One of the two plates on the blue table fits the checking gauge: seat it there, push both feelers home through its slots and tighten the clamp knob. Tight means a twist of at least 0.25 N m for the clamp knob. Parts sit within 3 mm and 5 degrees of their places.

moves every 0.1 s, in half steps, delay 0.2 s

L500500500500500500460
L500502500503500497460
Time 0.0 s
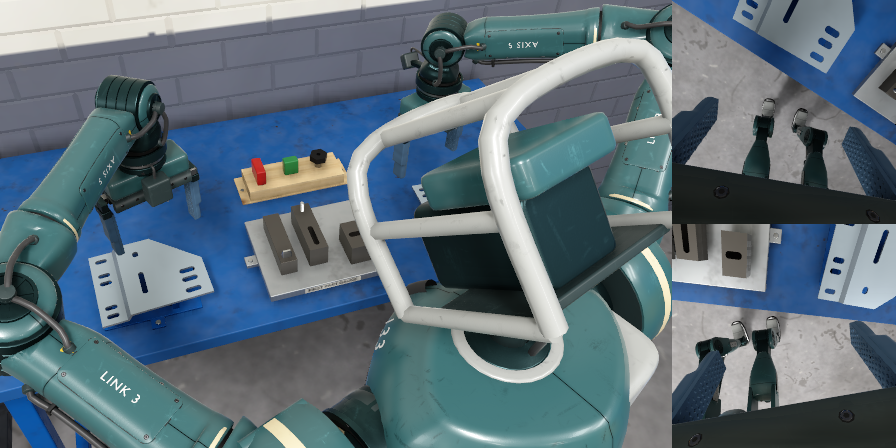C544 R540663459500600500578500563110e609594433 L439664416500600501578499562110e426619341

L500508500507498494460
L502516500516496490460
L502524500525496484460
L502526500530494478460
L502528500532492478467
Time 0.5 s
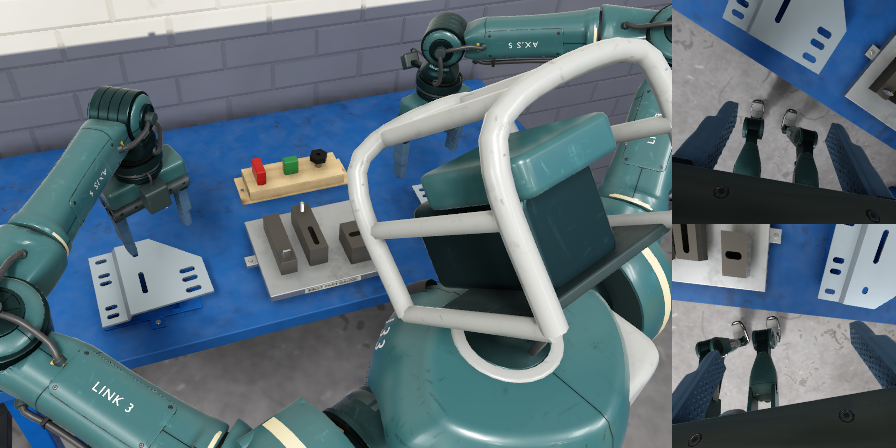C544 R540663459500600500578500563110e609594433 L440667416507599512577487563069e422622335

L502528501533492477500
L502530500534492479500
L501530498534490479500
L501530498532490480500
L500528500532490480500
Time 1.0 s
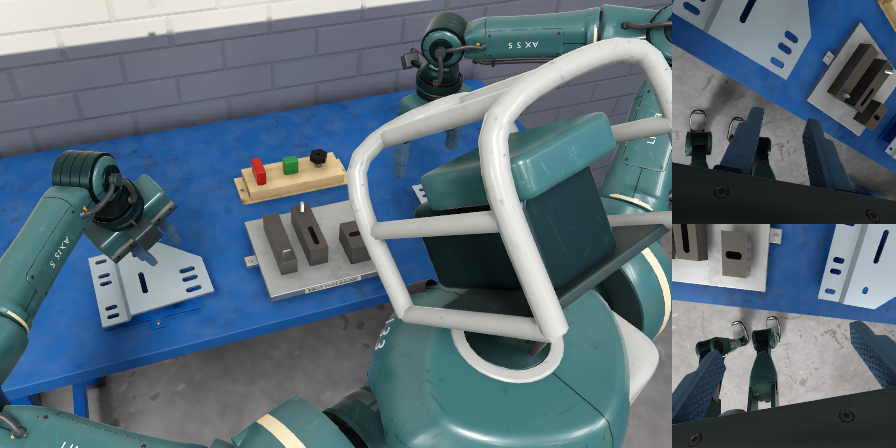C544 R540663459500600500578500563110e609594433 L440674416524588541566454559036e416634319

L500530500532488480500
L500530498532486480500
L499530496533486482500
L497530497533484482500
L497530497533484482500
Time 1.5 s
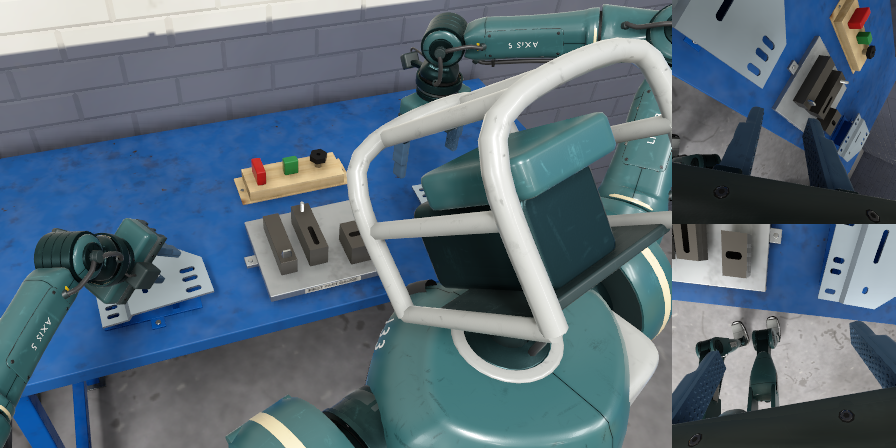C544 R540663459500600500578500563110e609594433 L440682415532567567549428549036e414646303

L497530495531482482500e508526457
L495532495531480484500
L495532495531478484500
L497534495529478485500
L492534494527476485500
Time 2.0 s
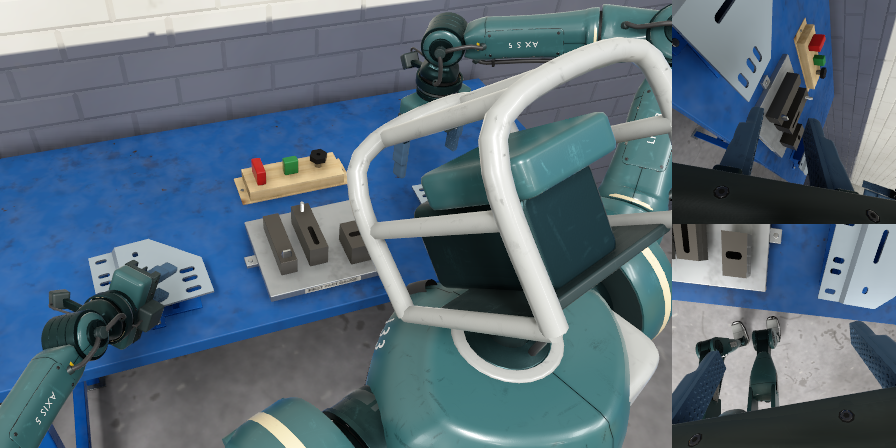C544 R540663459500600500578500563110e609594433 L439689414528543586532411534036e416652294

L492534492527474485500e514544482
L492534492527472485500e515546486
L489536490526472487500e513542495
L490536492524472488500
L489538490521468486500
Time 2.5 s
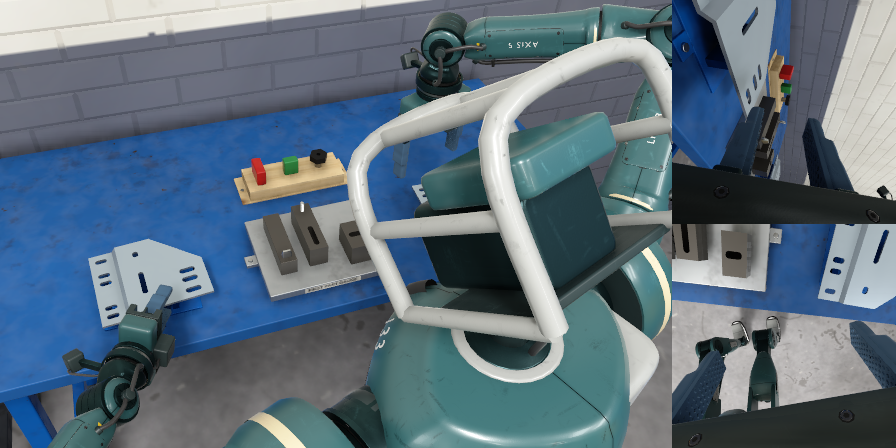C544 R540663459500600500578500563110e609594433 L437698412511517598513402516036e419662288

L487542499519470487500
L487548516514474490500
L489546530509482496500
L492536533
L494522524502498500500
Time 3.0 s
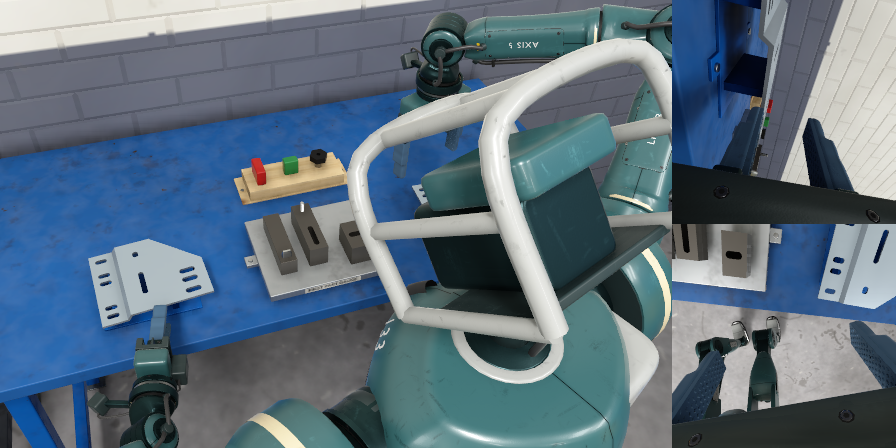C544 R540663459500600500578500563110e609594433 L434709413487501599500400501036e423674291

hold
hold
hold
L501500512500500500494
L500500525
L498500533502500500500
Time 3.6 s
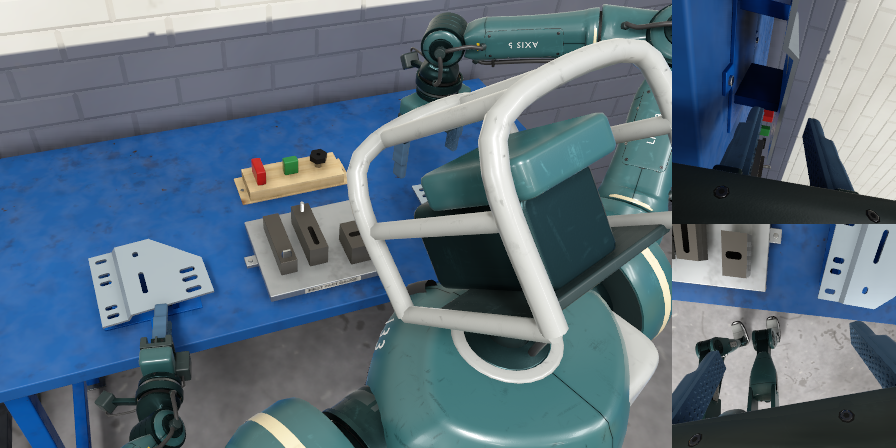C544 R540663459500600500578500563110e609594433 L433713417485500599500400500036e424679298

L494502534
L496502534
L496500532
L495500528
L496500524
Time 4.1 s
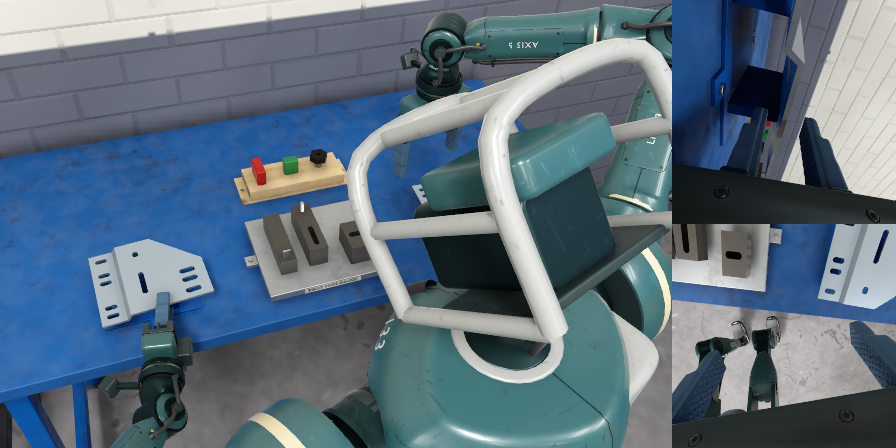C544 R540663459500600500578500563110e609594433 L432713425485499599500400499030e425681304

L498500515
hold
hold
hold
L500500498500498500470
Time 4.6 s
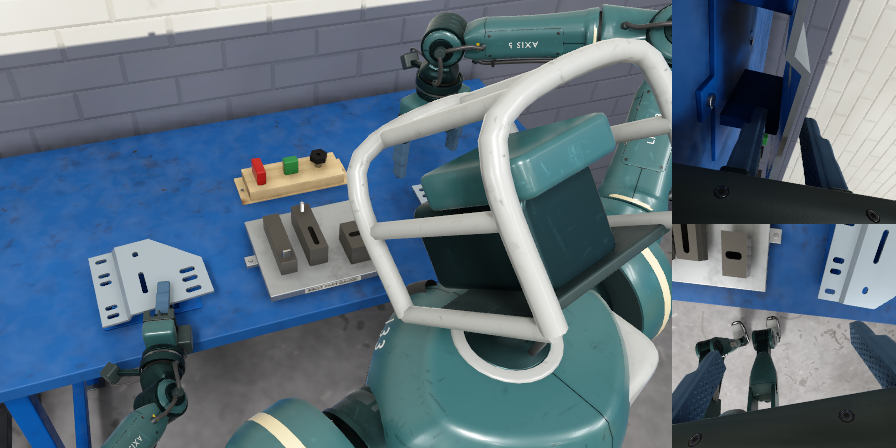C544 R540663459500600500578500563110e609594433 L431713430485499599500400499030e426682308

hold
hold
hold
hold
hold
L500492502
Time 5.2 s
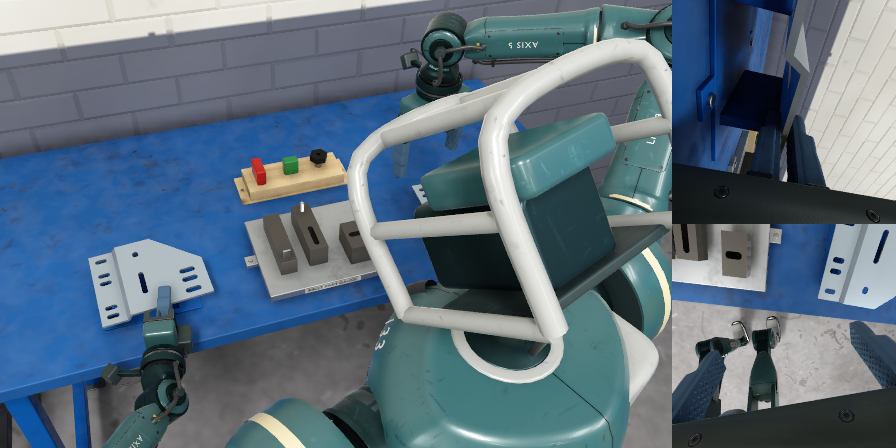C544 R540663459500600500578500563110e609594433 L431713429484499599500400499004e426683308

L500482502
L500474500
L500466500
L500468502
L502476501507502504500
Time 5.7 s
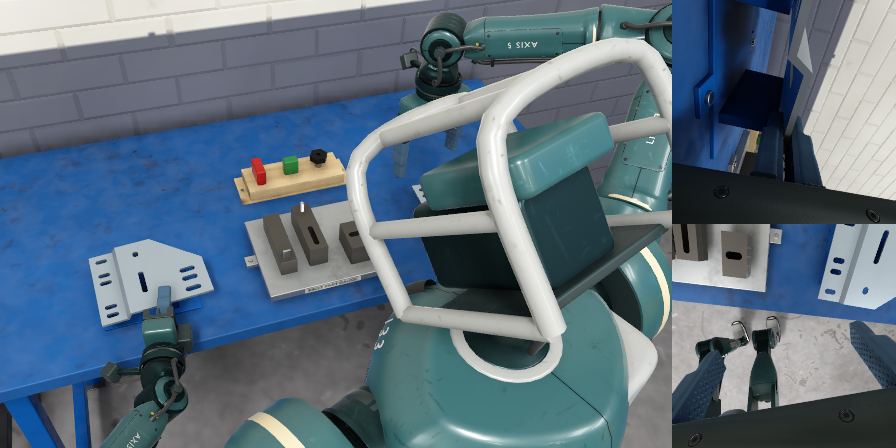C544 R540663459500600499578500563110e609594433 L431711429484502599498400501004e425681307

hold
L500492500505500503500
hold
hold
L518486506505500505500
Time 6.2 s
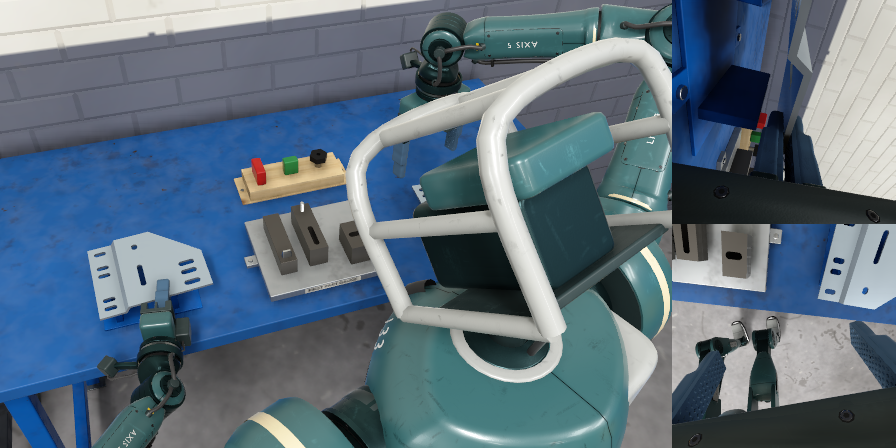C544 R540663459500600500578500563110e609594433 L431708430485500599499400500004e424680306

L536480514e500500518
L566472527505502505500
L585470535505504503500
L603474542
L606482544505504503500
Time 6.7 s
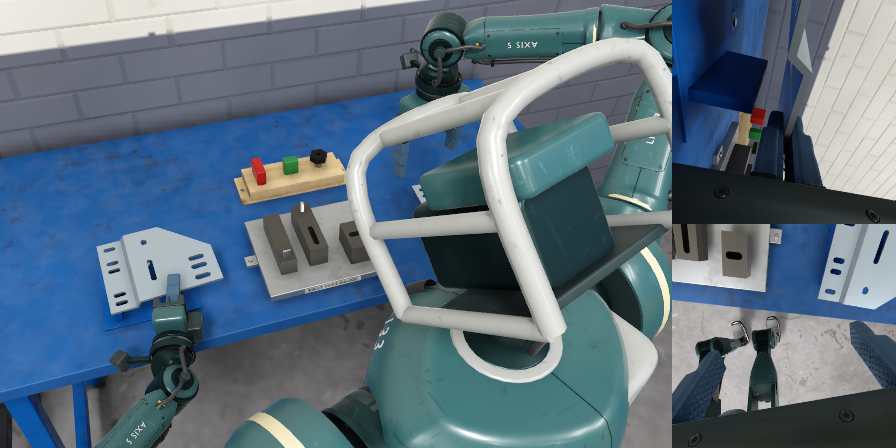C544 R540663459500600500578500563110e609594433 L440705433485500599500400500004e425681313

L610488545507506504500
L612492542e536516578
L612496542505504503500e533496593
L610492545e536488596
L610494545502504501500e545484598
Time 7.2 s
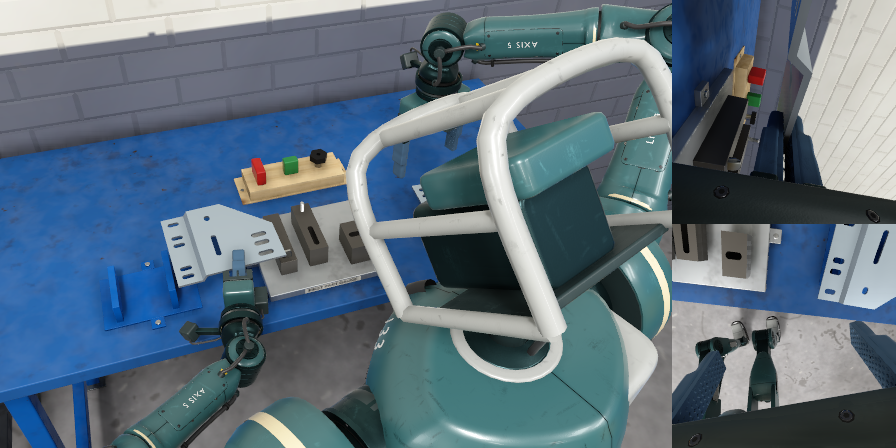C544 R540663459500600500578500563110e609594433 L468703445487499599500400499004e434686332

L612494544502504501500e553478598
L605494542505504503500e561484588
L600496539505506503500e565486579
L573502527e552492553
L543504516
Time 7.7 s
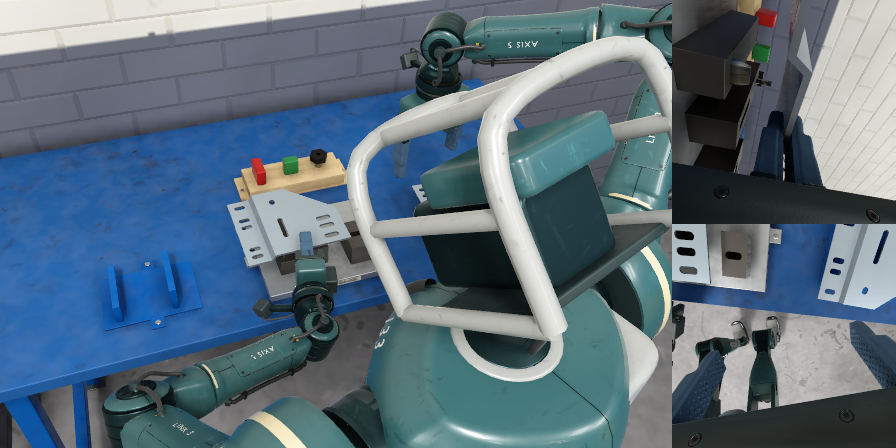C544 R540663459500600500578500563110e609594433 L496703456490499599500400499004e448682356

L516504506
hold
hold
hold
hold
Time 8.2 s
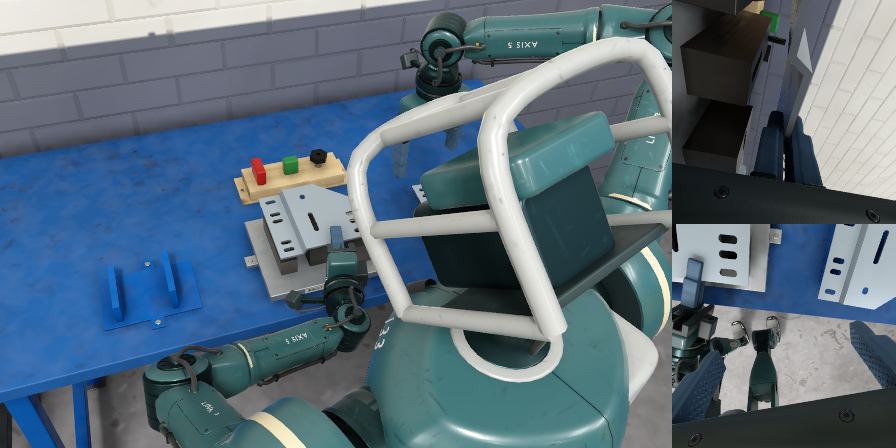C544 R540663459500600500578500563110e609594433 L504705459492499600500400499004e453682360

hold
L502494500
L501494498
hold
L500494498
L500494500
hold
L500498498505498505500
L501504496
L501512496
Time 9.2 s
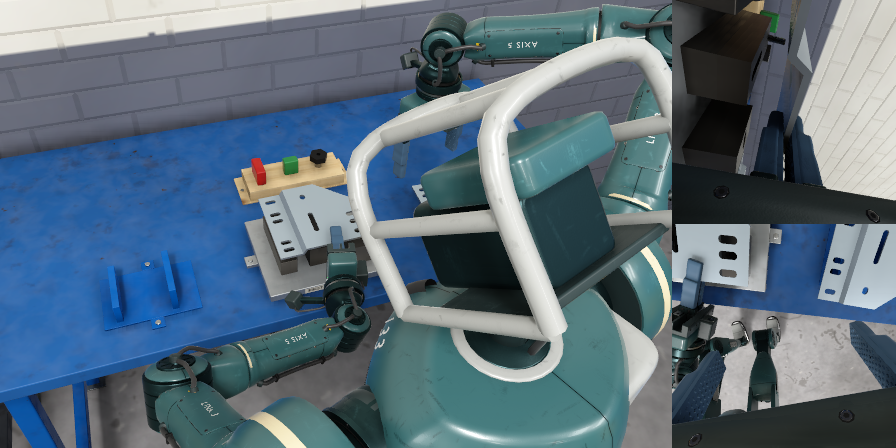C544 R540663459500600499578500563110e609594433 L505705459491499600500400499004e453682360

L501514498
L500516498
L501516498
L500516500503500503500
L502512500
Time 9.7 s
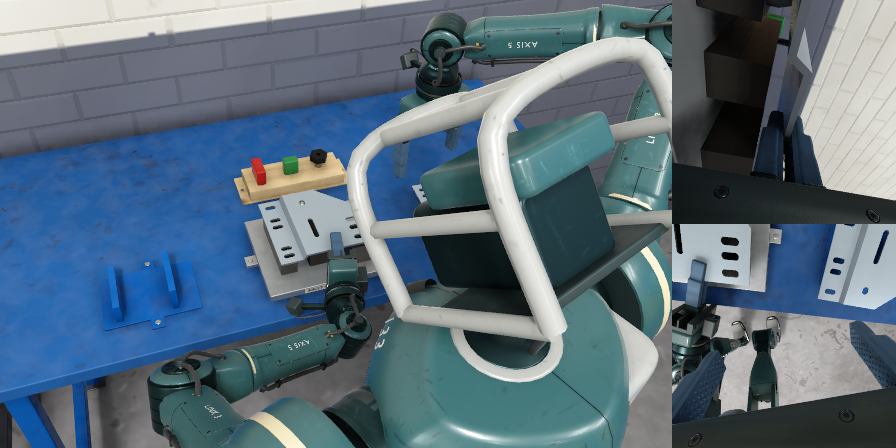C544 R540663459500600500578500563110e609594433 L504709459491498600501400498004e455684359

L500508498
hold
hold
L500500500500500500520
hold
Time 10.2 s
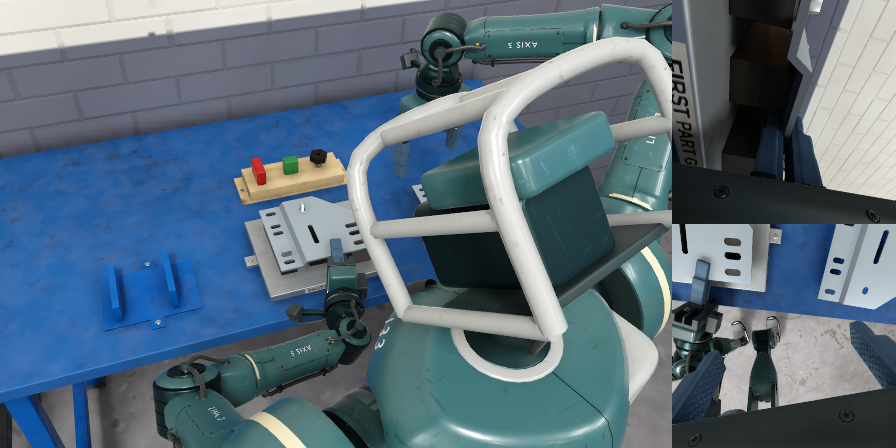C544 R540663459500600500578500563110e609594433 L505712459491498600501400498004e456685359

hold
hold
hold
hold
R500500500500500500460 L501502496
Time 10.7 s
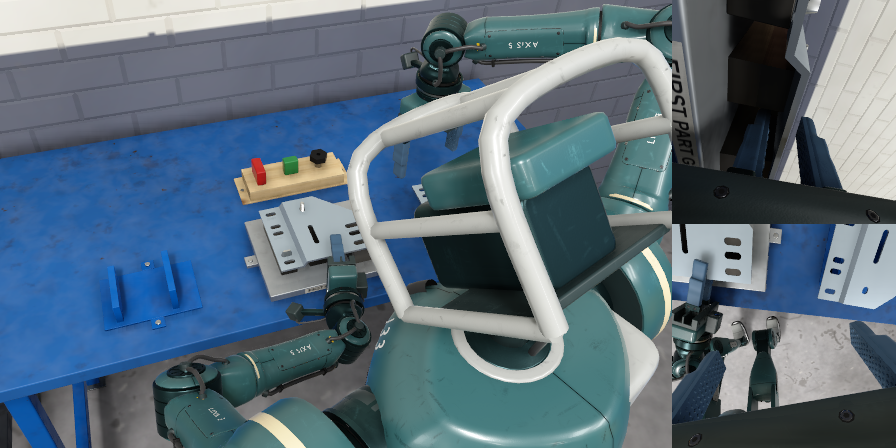C544 R540663459500600500578500563110e609594433 L505712459491498600501400498024e456685359

R500500500500500500460 L502502483
R500500500500500500460 L502500467
R500498500500500500460 L502498440
R500498500500500500460 L495496421
R500500500500500500460 L478486411
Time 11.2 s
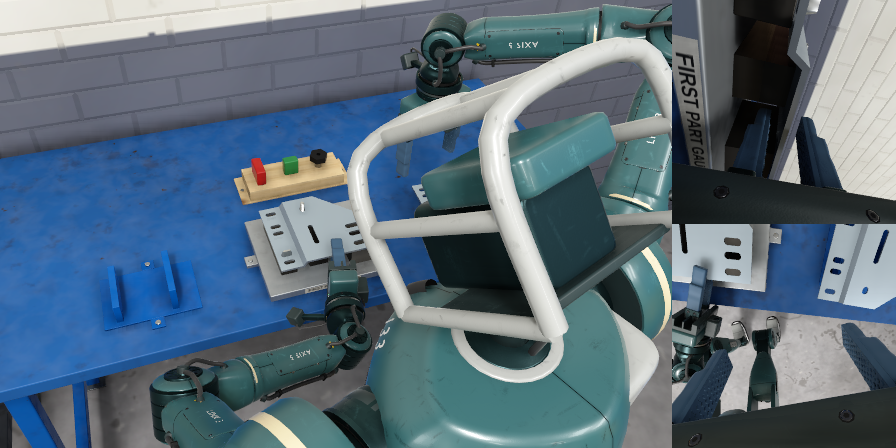C544 R540663459500600500578500563088e609594433 L505712454491498600501400498024e452686356

R500500500500500500462 L457474410
L443468411e425474440
L439466412e428468435
L439466412e432466426
L437464413e437464419
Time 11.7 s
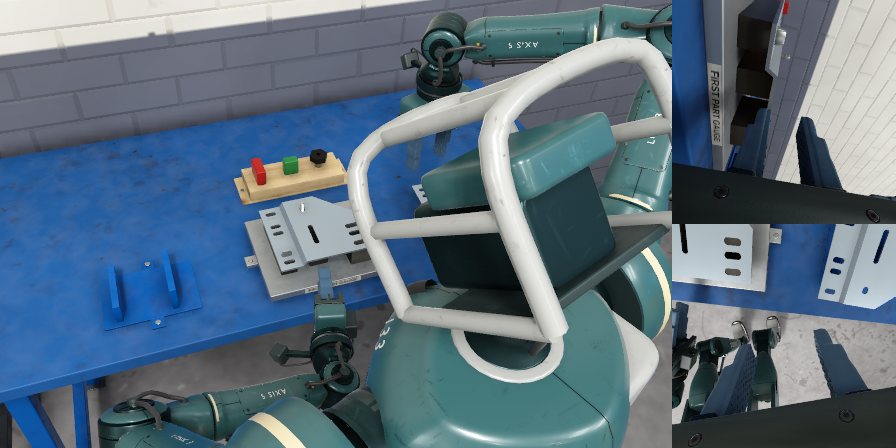C544 R540663459500600499578500563043e609595433 L496707431491499600501400499024e436683341

L439466414e441460414
L437466413e448456406
L437466413e454450396
L439466414e462448388
L439466412e471442375
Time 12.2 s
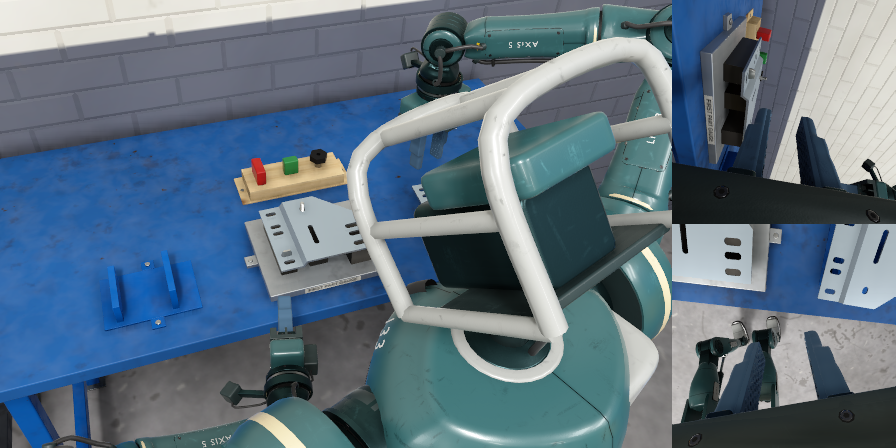C544 R540663459500600499578500563036e609594433 L480699408491499600501400499024e421672317

L439466412e484434368
L440466416e503436353
L443470419e524442348
L455478437e533456374
L469486460e529470417
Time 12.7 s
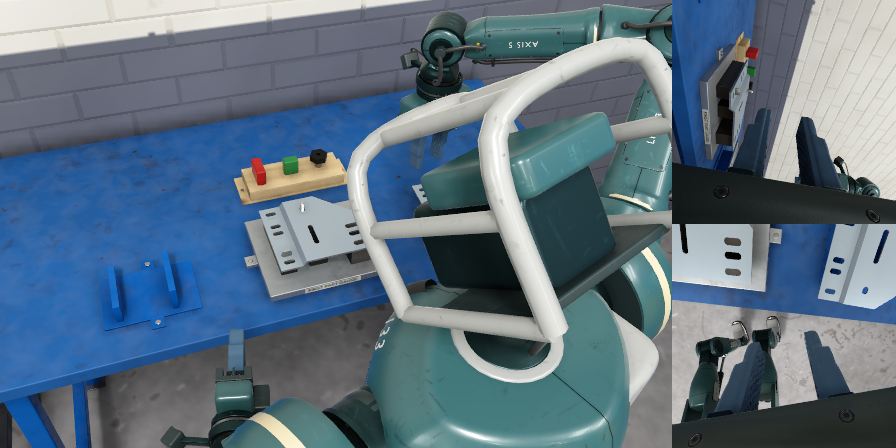C544 R540663459500600499578500563036e609594433 L464690385491499600501400499024e420656282

L485494483
hold
hold
hold
hold
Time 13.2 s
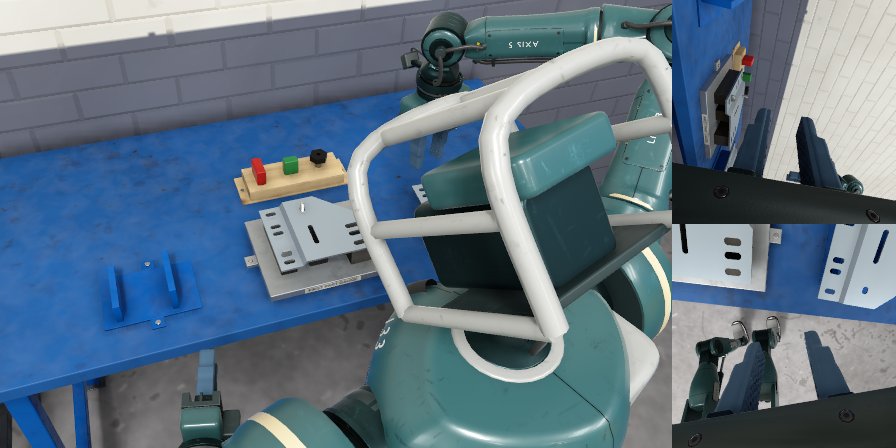C544 R540663459500600499578500563036e609594433 L459687378491498600501400498024e424652271

R510510500501502504500
R523522501500504510500
R544538502500508518500
R556550502500510525500
R549546500499510523500
R533532500499506515500
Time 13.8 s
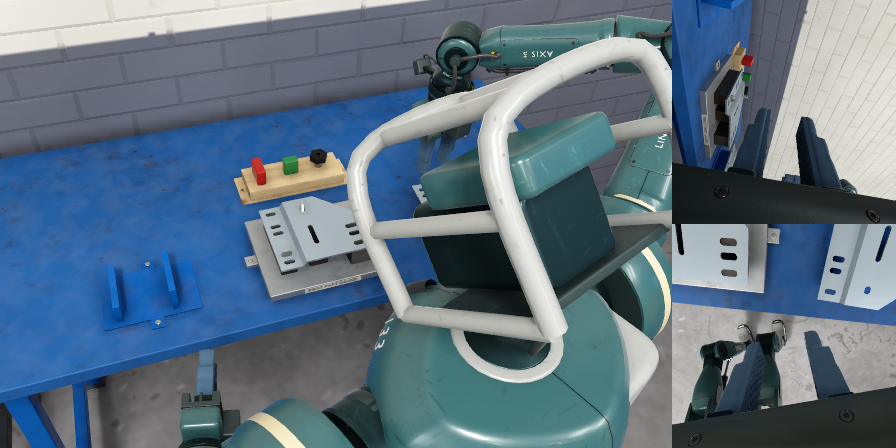C544 R546669459491600500580507560036e624605431 L459687378491498600501400498024e424652271

R525524500500506510500
R525524502500506510500
R527526501500506510500e544578485
R523528502499504511500e535566483
R516528504499506511500e526530479
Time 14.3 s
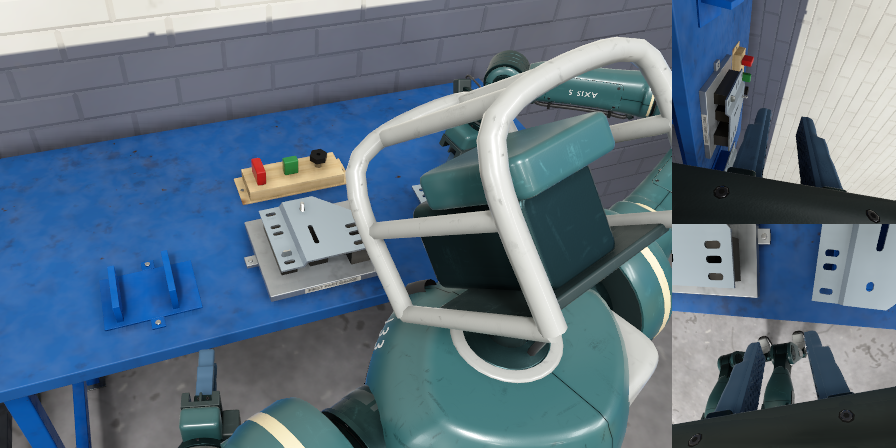C544 R555677460477597501582519554036e638625428 L459687378491498600501400498024e423652271

R514532507500508510500e517488475
R518534508500510510500e512466472
R519534510499508511500
R502536518498512509500
R470542530499516502500
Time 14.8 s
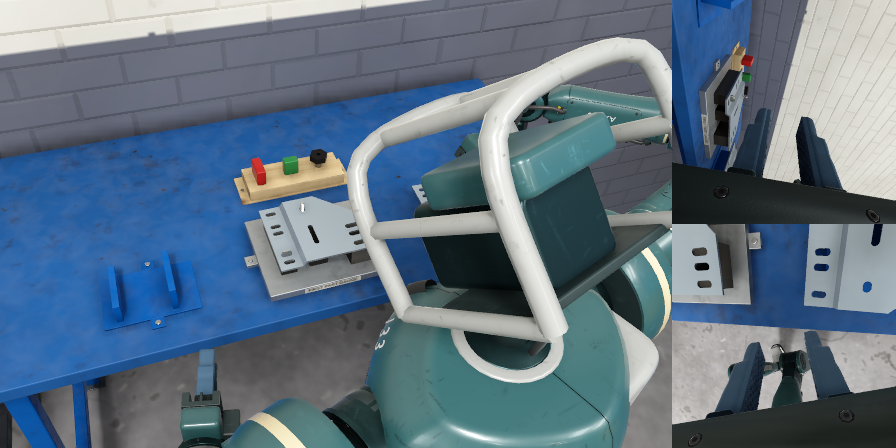C544 R560685462467594503583527549036e643624422 L459687378491498600501400498024e424652271

R445544536497516497500
R441532535497514495500e451674560
R443518529498512492500e430650550
R438508526499510488500e412610551
R425510529498510484500e392582556
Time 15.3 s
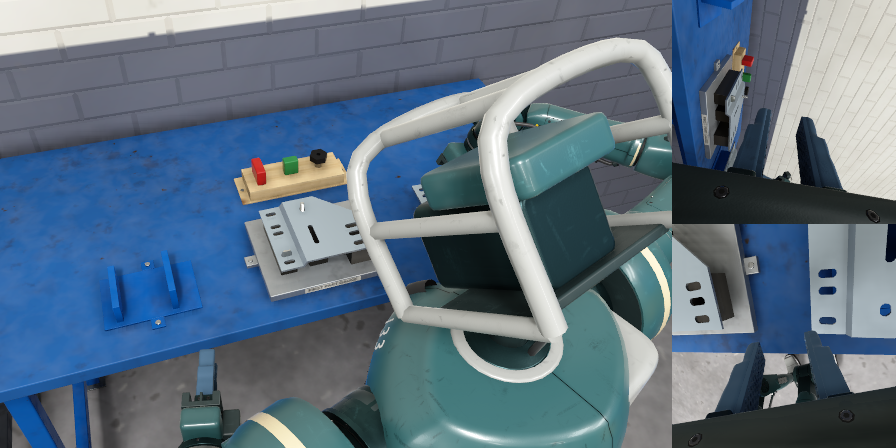C544 R551694469468594504588529538036e633655434 L459687378491498600501400498024e424652271

R414514536498512482500
R404514538498512482500
R406512538496512483500
R404514538496512483500
R406514536498512482500
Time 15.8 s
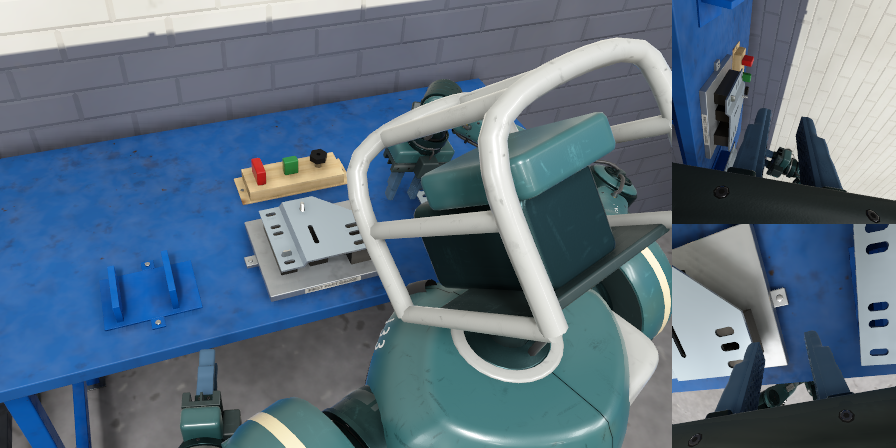C544 R533697477480598504594518529036e608669445 L459687378491498600501400498024e424652271

R410514537498510482500e381470517
R416512535498510484500
R437510530499510488500
R459508518500506494500
R482504511500502498500
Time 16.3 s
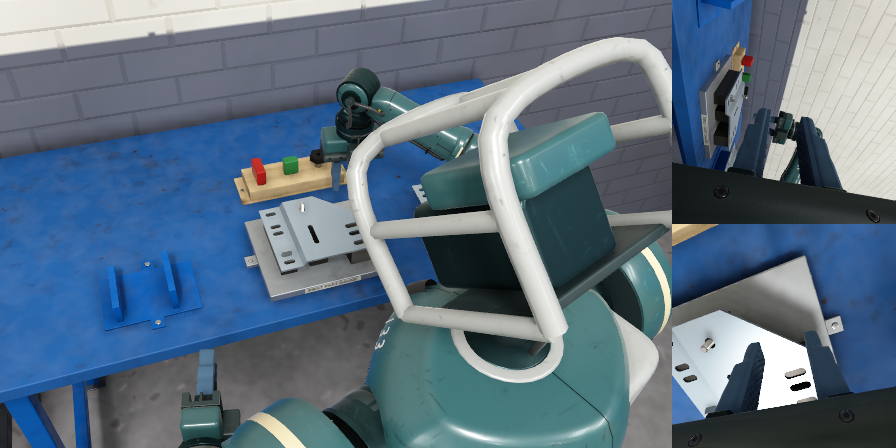C544 R506701487498600500598502518036e569664451 L459687378491498600501400498024e423652271

R493502504
hold
hold
hold
hold
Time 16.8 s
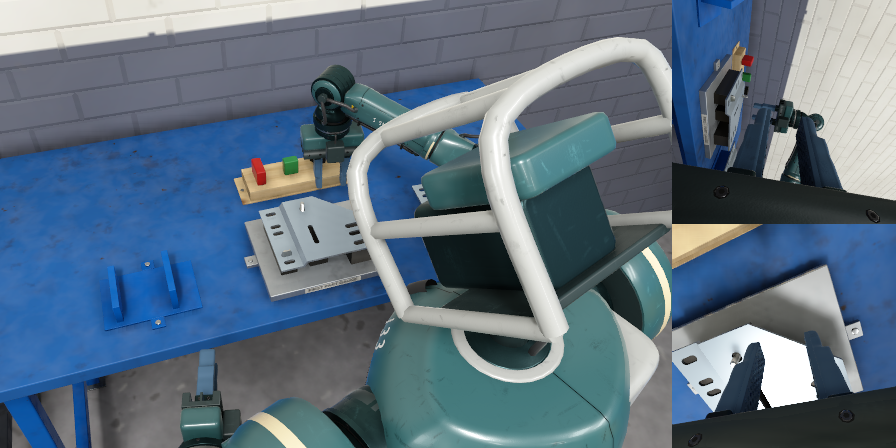C544 R503702489500600500599500516036e565662450 L459687378491498600501400498024e424652271

B503499503
B513494511
B528488523
R499504504 B542482533
B549479540
B550479541
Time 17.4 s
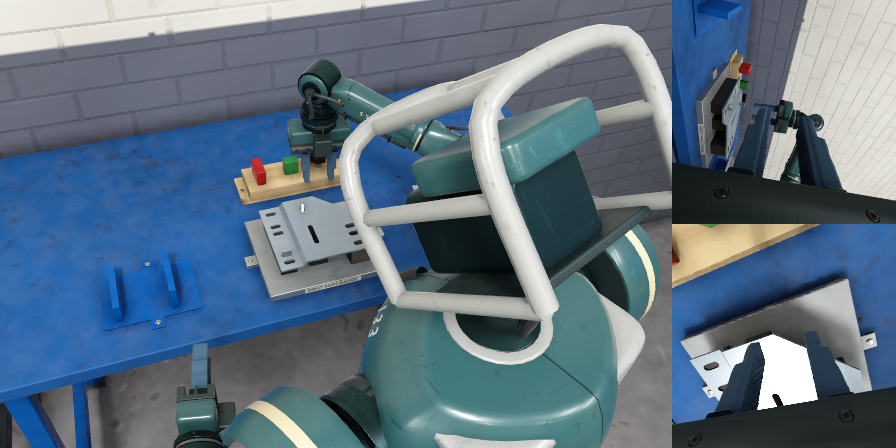C544 R491702496500600500598500522036e555663462 L454687383485498599501400498024e424652274

B545482536
B534486527
B518492515
hold
hold
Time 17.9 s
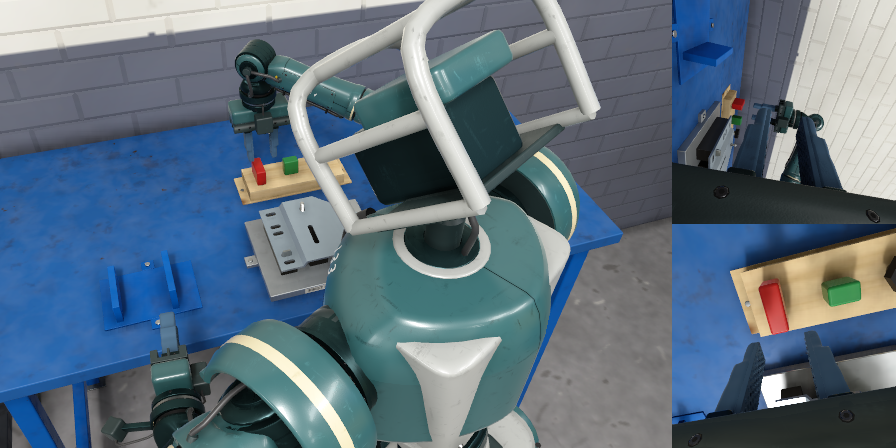C544 R465702511500600499595500533036e534663483 L441688394474499597501400499024e425652282

hold
hold
hold
hold
R500502500
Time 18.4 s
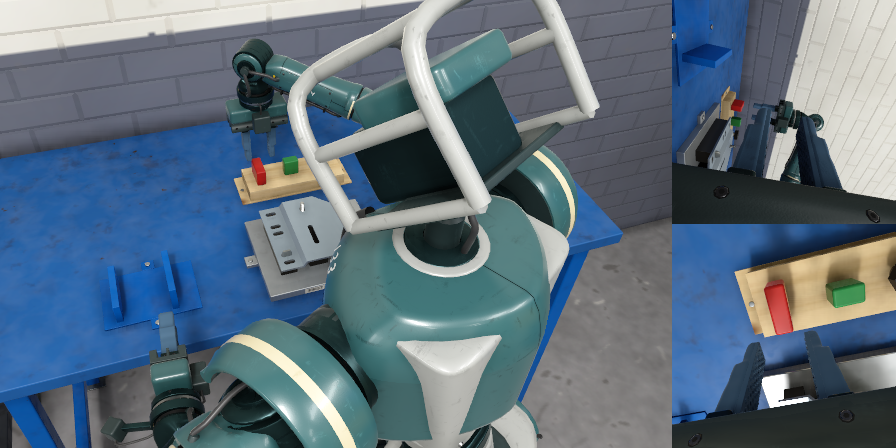C544 R466702510500600500595500533036e534663483 L442687393474498597501400498024e425652282

R498510507
R495522514
R493538520
R493548522
R496548516
R498542507
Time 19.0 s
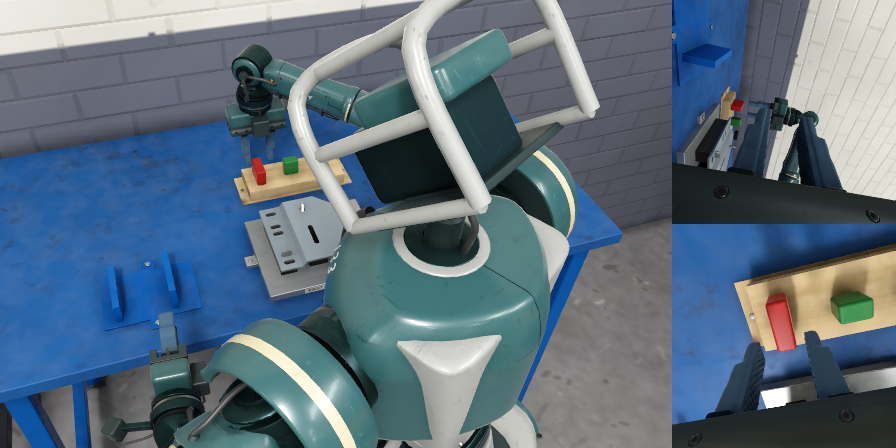C544 R465709514500600499595500532036e532664482 L442687393474498597501400498024e425652282

R498536500
R500528500
R500516500
R500506500
hold
